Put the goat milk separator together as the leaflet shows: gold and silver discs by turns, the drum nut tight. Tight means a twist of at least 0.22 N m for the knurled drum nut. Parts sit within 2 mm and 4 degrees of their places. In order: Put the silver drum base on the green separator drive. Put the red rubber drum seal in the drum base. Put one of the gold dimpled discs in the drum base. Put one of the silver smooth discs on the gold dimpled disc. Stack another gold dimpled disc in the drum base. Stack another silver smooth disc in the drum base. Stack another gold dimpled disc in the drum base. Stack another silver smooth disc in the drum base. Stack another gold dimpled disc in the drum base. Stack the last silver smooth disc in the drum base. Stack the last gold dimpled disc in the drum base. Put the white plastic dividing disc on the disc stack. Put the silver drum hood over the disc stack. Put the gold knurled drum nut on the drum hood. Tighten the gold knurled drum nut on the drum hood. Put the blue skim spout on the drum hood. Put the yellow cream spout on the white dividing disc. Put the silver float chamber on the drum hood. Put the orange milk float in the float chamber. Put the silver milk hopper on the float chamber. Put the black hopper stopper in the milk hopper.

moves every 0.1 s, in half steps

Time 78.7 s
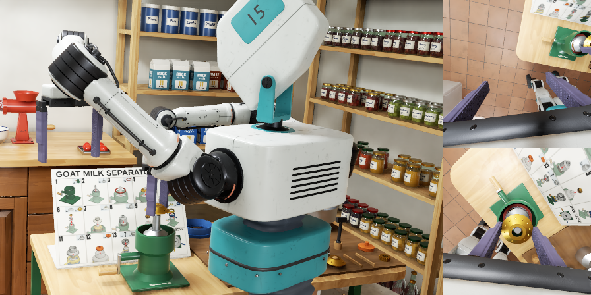C511 R466634654500600500535500594067e536561681 L417585594500600500573500569128e437526522

R500542500
R500554500
R500556500
R500550500
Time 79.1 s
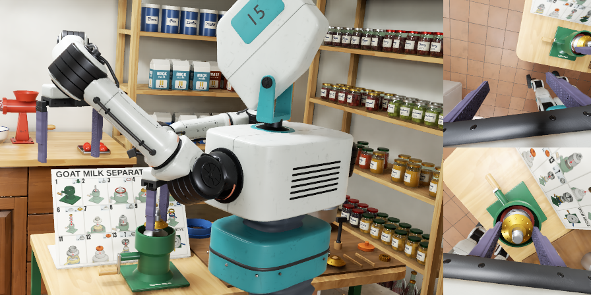C511 R466645654501600500535500594067e535566681 L417585594500600500573500569128e437526522

R500536500
R500524500
R501512502
hold
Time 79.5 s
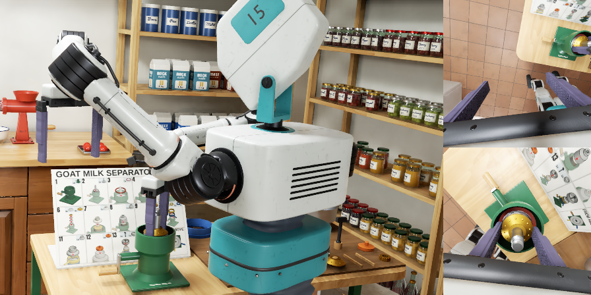C511 R466649654500600500535500594067e535569681 L417585594500600500573500569128e437526522

hold
R500502500
R500502500500500500514
R500502500500500500506
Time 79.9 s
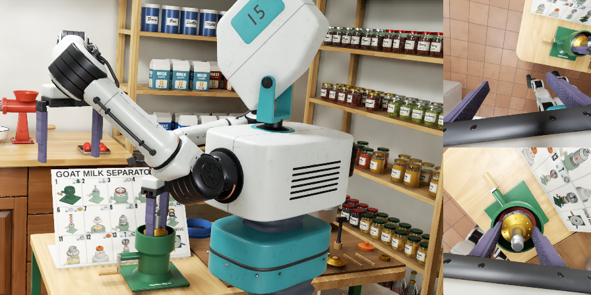C511 R467649654500600500535500594071e535569682 L417585594500600500573500569128e437526522

hold
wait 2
R500500500500500500492
hold
hold
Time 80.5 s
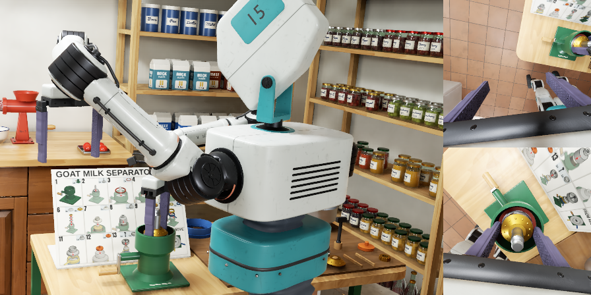C511 R467649654500600500535500594070e535569682 L417585594500600500573500569128e437526522

hold
hold
R500494500
R500482500
R505460503500500500512
